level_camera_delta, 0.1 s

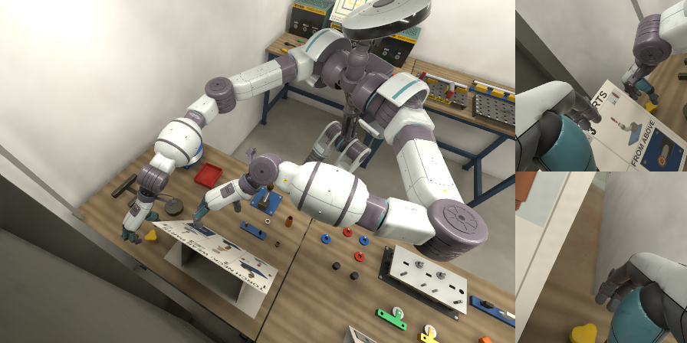R -379 919 370, 0 100 1, -69 1 -72, 62, tips 21 17 153, 33 99 155, 9 99 155. L -82 715 352, -12 99 -5, 91 13 39, 111, tips 21 8 153, 30 -124 155, 5 -124 155. Base. Camera 1000, 5 80 59, 100 -6 0

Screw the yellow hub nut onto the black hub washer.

R499507500500500501499t500500500i500500500m500500500 L500500500500500500501t499500500i500499500m500500500 B500500500
